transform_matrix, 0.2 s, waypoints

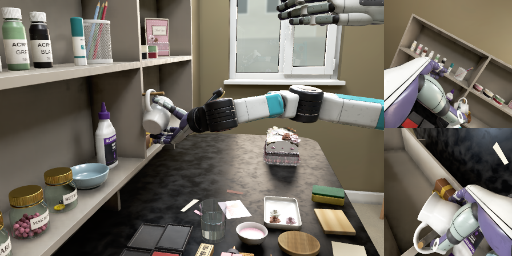R 824 -70 297, 94 -19 28, 16 -48 -86, 93, tips 15 -8 122, 21 102 120, 4 104 123, -13 102 120, -28 102 98. L 462 108 546, 70 -67 -25, -72 -65 -26, 93, tips 15 10 122, 21 -103 119, 4 -105 123, -13 -106 119, -28 -101 98. Camera 533 782 482, 21 -95 -24, -98 -22 -2
right matrix: -0.299 0.161 0.940 0.824 -0.854 -0.484 -0.189 -0.070 0.425 -0.860 0.282 0.297; gripper: 0.093; thumb: 0.015 -0.008 0.122; index: 0.021 0.102 0.120; middle: 0.004 0.104 0.123; ring: -0.013 0.102 0.120; little: -0.028 0.102 0.098
left matrix: -0.020 -0.717 0.697 0.462 -0.360 -0.645 -0.674 0.108 0.933 -0.264 -0.245 0.546; gripper: 0.093; thumb: 0.015 0.010 0.122; index: 0.021 -0.103 0.119; middle: 0.004 -0.105 0.123; ring: -0.013 -0.106 0.119; little: -0.028 -0.101 0.098

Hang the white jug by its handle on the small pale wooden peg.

right matrix: -0.299 0.161 0.940 0.824 -0.854 -0.484 -0.189 -0.070 0.425 -0.860 0.283 0.297; index: 0.021 0.103 0.120; middle: 0.004 0.103 0.123; ring: -0.013 0.104 0.119; little: -0.028 0.101 0.099
left matrix: -0.020 -0.717 0.697 0.462 -0.360 -0.645 -0.674 0.108 0.933 -0.265 -0.245 0.546
